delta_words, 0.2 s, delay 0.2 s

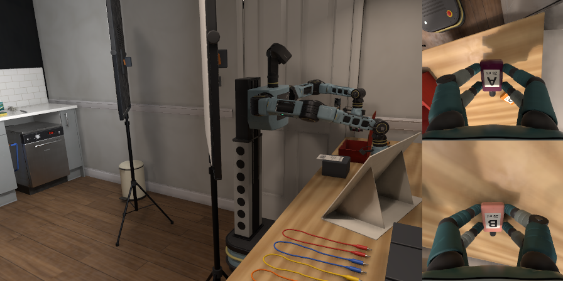R 769 550 1410, 12 99 -1, 6 0 100, 32, tips 19 -24 130, 19 25 131, -19 25 131, -19 -24 131. L 909 476 2012, 0 100 0, 74 0 67, 32, tips 19 22 131, 19 -26 131, -19 -25 131, -19 24 131. Base. Camera 1392, -1 25 97, 100 4 0

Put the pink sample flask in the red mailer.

R left 9 up 36 away 4 cw 2 close 15t500512497i500481494m500480493r500520493 L left 22 up 24 near 60 ccw 5 close 14t500487496i500522493m500521493r500482494 B500500500
